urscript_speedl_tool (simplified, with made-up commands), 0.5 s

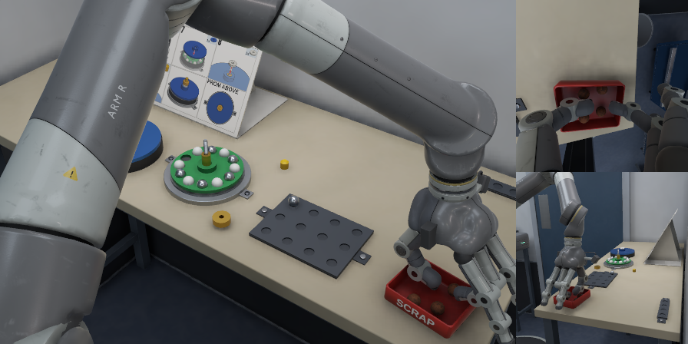R 275 672 581, 12 98 -12, 70 -17 -69, 22, tips 0 -25 158, 30 101 173, 0 21 160, -30 102 173. Camera 701, 0 61 79, 100 0 0

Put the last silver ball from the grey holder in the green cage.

speedl(in_tool([0.002, -0.062, -0.064, 0.00, 0.00, 0.04]), a=5)
rq_move(210)
set_thumb([0.000, 0.000, 0.000])
set_index([0.000, 0.025, -0.018])
set_middle([0.000, 0.000, 0.000])
set_ring([0.000, 0.024, -0.019])
